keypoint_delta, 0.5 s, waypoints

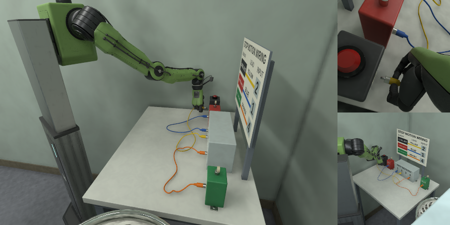R 200 507 1049, 30 87 39, -30 47 -83, 1, tips 17 34 106, 19 57 108, 6 44 63, -10 43 56. Base. Camera 1406, -1 45 89, 100 2 0

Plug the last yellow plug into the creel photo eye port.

R506500499499503496501498503t502510495i502489494m500499501r500499501 B500500499
